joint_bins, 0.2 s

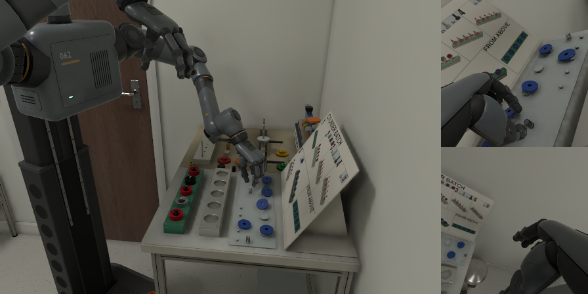R joints 83 65 -40 114 -103 102 -118, 468 -84 489, 0 0 -100, 100 0 0, 96, tips 17 -13 122, 29 106 123, 6 107 125, -18 107 121. L joints 30 69 -70 106 14 -32 69, 554 237 50, 7 -3 -100, -97 24 -7, 9, tips 17 -28 124, 25 -64 125, 6 -44 74, -13 -40 67. Torso joints 791. Base. Camera 907 -680 645, -41 80 -43, 89 46 0

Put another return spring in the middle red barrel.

128 128 128 128 128 128 128 255 128 128 128 128 128 128 128 128 128 128 128 128 126 122 128 121 124 130 128 25 128 128 128 128 128 128 128 128 128 128 128 128 128 128 128 128
